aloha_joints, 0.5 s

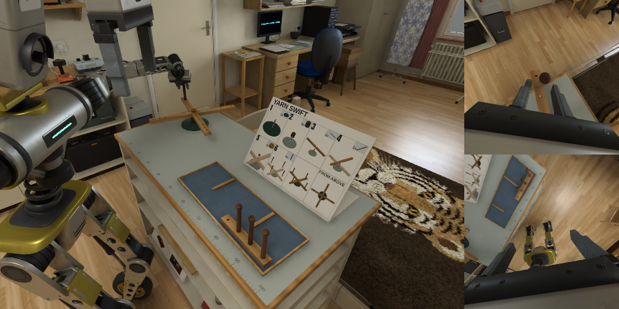R joints 152 16 -116 62 -36 114 -136, 386 -115 530, 0 0 -100, 0 -100 0, 110. L joints 107 105 -106 62 -125 67 -122, 191 849 158, -3 60 -80, 100 6 0, 39. Torso joints 419. Base. Camera 574 -520 661, -7 82 -57, 100 8 0
[1.876, 1.825, -1.843, 1.075, -2.178, 1.167, -2.135, 0.35, 2.650, 0.274, -2.017, 1.077, -0.620, 1.997, -2.368, 1.00, 0.419, 0.000, 0.000, 0.000]

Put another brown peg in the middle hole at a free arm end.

[1.858, 1.802, -1.798, 1.437, -2.275, 1.595, -1.603, 0.36, 2.650, 0.273, -2.016, 1.072, -0.620, 1.999, -2.370, 1.00, 0.418, 0.000, 0.000, 0.000]
